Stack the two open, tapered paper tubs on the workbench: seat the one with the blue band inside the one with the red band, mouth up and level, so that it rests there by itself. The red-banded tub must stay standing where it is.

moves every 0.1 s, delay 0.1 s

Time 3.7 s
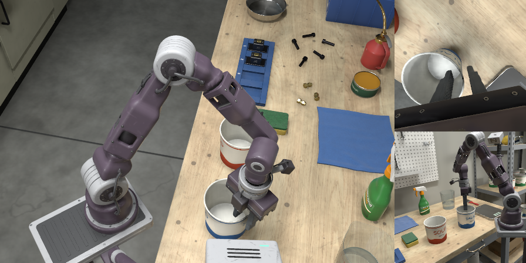C552 R532751381497600503565504424032e493646403

hold
hold
hold
hold
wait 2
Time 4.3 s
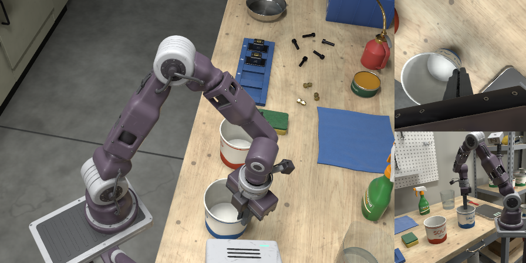C552 R532751381497600503565504424002e493646403

hold
R500491500
R501480501
R502466504501500500500
R502457507
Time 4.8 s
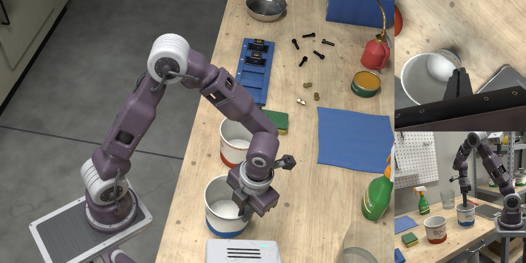C552 R532746382497600503565504424002e490644403

R503452513502500500500
R504453520502500500500
R505457529503500500500
R507464536503500499500
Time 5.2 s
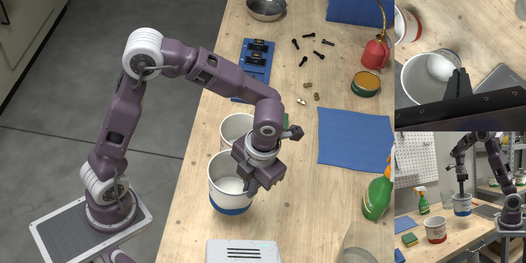C552 R534726388498600505565505424002e480639400

R509474544504499499500
R509482550504499500500
R510490553504500500500
R511495554504500499500
